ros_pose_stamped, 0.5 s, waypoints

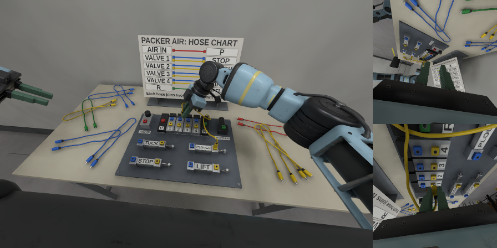R 567 54 125, -12 47 -88, -97 -25 0, 12. L 469 516 252, 25 -70 -67, 94 34 0, 25. Base. Head 5 50. Camera 175 8 521, 64 6 -76, 9 -100 0
right_pose: {position: {x: 0.5675, y: 0.0543, z: 0.1245}, orientation: {x: -0.767, y: 0.591, z: 0.197, w: 0.152}}
right_gripper: {position: 0.0125}
left_pose: {position: {x: 0.4690, y: 0.5163, z: 0.2521}, orientation: {x: 0.527, y: 0.747, z: -0.234, w: 0.332}}
left_gripper: {position: 0.0252}
base: {forward: 0.0000, left: 0.0000, turn_left: 0.000}
head: {pan: 0.094, tilt: 0.870}

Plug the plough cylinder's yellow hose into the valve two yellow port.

right_pose: {position: {x: 0.5645, y: 0.0744, z: 0.0925}, orientation: {x: -0.766, y: 0.590, z: 0.201, w: 0.158}}
right_gripper: {position: 0.0005}
left_pose: {position: {x: 0.4690, y: 0.5160, z: 0.2523}, orientation: {x: 0.527, y: 0.746, z: -0.234, w: 0.333}}
